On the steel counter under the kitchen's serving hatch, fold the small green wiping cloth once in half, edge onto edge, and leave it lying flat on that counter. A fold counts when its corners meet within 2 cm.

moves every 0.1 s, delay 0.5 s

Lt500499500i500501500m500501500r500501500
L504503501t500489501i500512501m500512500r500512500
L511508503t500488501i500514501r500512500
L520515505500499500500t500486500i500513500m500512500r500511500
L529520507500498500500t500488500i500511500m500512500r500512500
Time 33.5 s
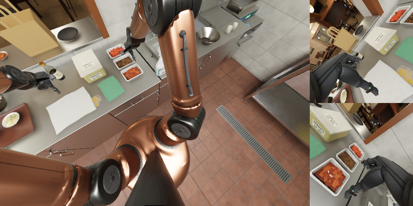C569 R461628385501600500444500583081t513490603i518589604m503590605r489590602e508530318 L372616320500600500557499418081t513510603i518411604m503411605r489410602e421526246

L535526509t500488500i500512500m500512500r500512500
L539530510500498500500t500488500i500511500m500512500r500512500
L540533510t500494500i500502500m500501500r500506500
L539534510500498500500t501482497i500508499m500504499r500505500
L537536509t500499500i500502500m500501500
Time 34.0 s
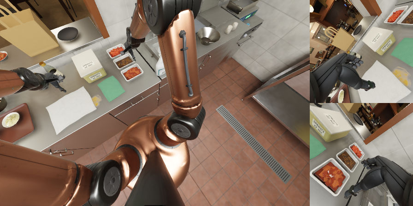C569 R461628385501600500444500583081t513490603i518589604m503590605r489590602e508531318 L381622322500600500558499419054t513494604i518429605m503426605r489426602e426525252

L536538509500499500500t501487497i500511498m500508499
L535539508500499500500t499505501i500499500m500503500
L533541508500499500500
L531543507500499499500i500495501
L529543507
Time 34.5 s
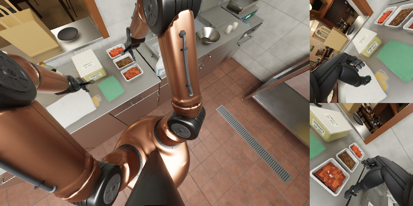C569 R461628385501600500444500583081t513490603i518589604m503590605r489590602e508531318 L401640328500600500561500421026t513477603i518441605m503436605r490438602e442531272

L526541506501499500500
L523537506
L518530504500499500500
L512521503
R500499499 L506512501
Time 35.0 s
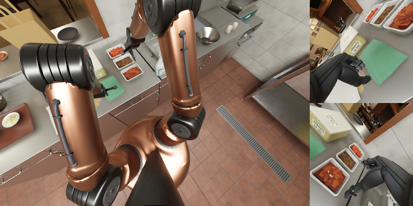C569 R461628385501600500444500583081t513490603i518589604m503590605r489590602e508531318 L419663332500600500562499422029t512481604i518440605m503440605r490439602e457548289

L503504500
L501500500
hold
hold
L499500500
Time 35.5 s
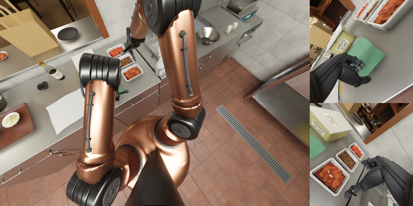C569 R461628385501600500444500583081t513490603i518589604m503590605r489590602e508530318 L427678334500600500563500423029t512481604i518440605m503440605r490439602e465561296

L497501499
L496502499500499500500
L497502499
L498502500500499500500
L499503500
L500505500
L500505500
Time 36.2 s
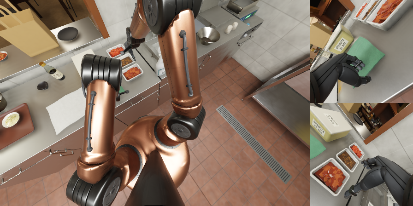C569 R461628385501600500444500583081t513490603i518589604m503590605r489590602e508530318 L427678334500600500563500423029t512481604i518440605m503440605r490439602e464561297

L500504500
L500505499
L500499499m500499501
hold
Li500499500
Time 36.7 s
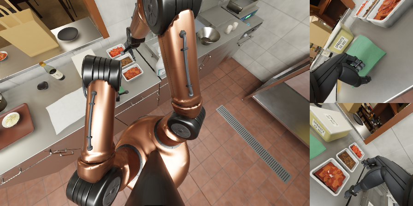C569 R461628385501600500444500583081t513490603i518589604m503590605r489590602e508530318 L426680334500600500564500423029t512481604i518440605m503440605r490439602e464563298

hold
hold
hold
L507502492
L514503484
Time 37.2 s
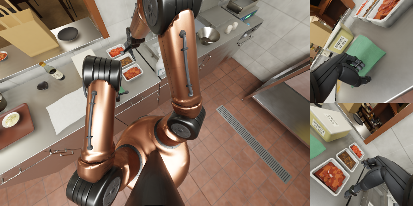C569 R461628385501600500444500583081t513490603i518589604m503590605r489590602e508530318 L426680334500600500564500423029t512482604i518440605m503440605r490439602e463563298

L519503477
L522503474500500500500
L522505474504500504500
L520506476509500508500
L516507481512500510500
L510508487513500511500t501498500i500504500m500503500r500503500e543536496
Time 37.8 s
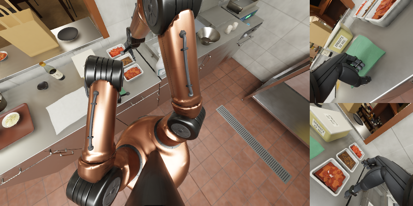C569 R461628385501600500444500583081t513490603i518589604m503590605r489590602e508530318 L429681330500600501564501423030t512482604i518439605m503439605r490439602e467563297

L504507492514500512500t501491498i500505499m500503499r500505500
L501507497514500512500t500495500i500504500m499500500
L500506499512499510500i500504500m500499500r500503500e515531498
L500504500507499505500e504518500
Lt500497499m500501500r500502500e499507501
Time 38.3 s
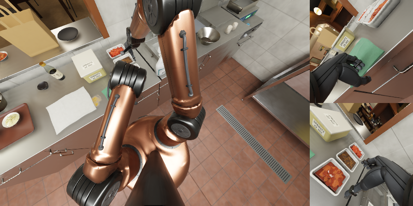C569 R461628385501600500444500583081t513490603i518589604m503590605r489590602e508530318 L439682319484597519562525426031t512481604i518438605m503438605r490439602e488573295

L499503500500500500500t502483494i500510497m500505499r500502500
Lt500501500i500503500m500504500r500501500
L500503500i500499501m500503501
Lt500504502i500501500m500500501r500502500
L500502500t502486496i500509498m500504499
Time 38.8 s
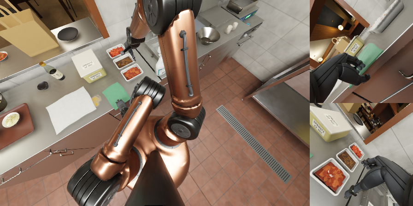C569 R461628385501600500444500583081t513490603i518589604m503590605r489590602e508530318 L439683319470589535558546432023t512476604i518442605m503439605r490443602e496585294

L499496501498501499500t503472487i499517494m500508497
L499489501497501498500t499501501i500503500m500504500r500506500
L499490501498500498500t499512504i500495501m500502501
Lt499512504m500502502r500506500
L500499500m500503501r500506499
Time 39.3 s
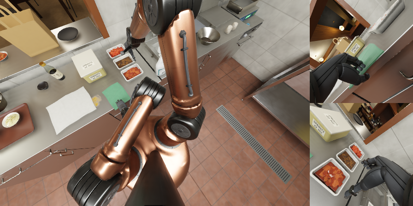C569 R461628385501600500444500583081t513490603i518589604m503590605r489590602e508530318 L438682319470589536557547433018t513473604i518443605m503442605r490445603e496585294

Lm500504500r500506499
Lm500505500r500506500
Li500499500m500505500r500505500
Lm500505500r500505500
Lm500505500
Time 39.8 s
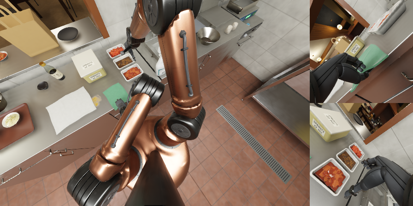C569 R461628385501600500444500583081t513490603i518589604m503590605r489590602e508530318 L438679320472590533558543431014t513472604i517444605m503448605r490452603e494580294

Lm500505500
Li500499500m500506500
Lt501492498i500503499m500502498r500494500
Lt502477492i500512497m501505496
Lt504467483i499519494m501508494
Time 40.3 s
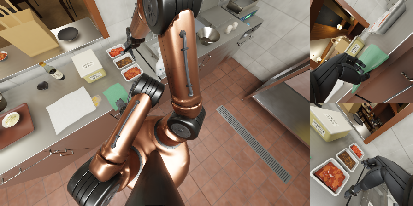C569 R461628385501600500444500583081t513490603i518589604m503590605r489590602e508530318 L438679320472590533558543431013t513474604i518442605m503455605r489461602e494580294

Lt504469481i499517493m501510494
Lt503473483i500514494m501512493r500501500
Lm501512494
Li500515494r500502500
Lt502473483m501510495r500502500
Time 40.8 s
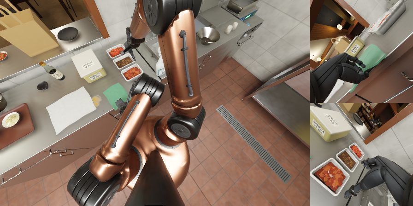C569 R461628385501600500444500583081t513490603i518589604m503590605r489590602e508530318 L438679320472590533558543431000t514464602i518450603m504459605r489457602e494580294

Lt502473483i497516494m501510495
hold
Li497518493m501509495r500501500
Lt502474483i498518492r500502500
Li499518492
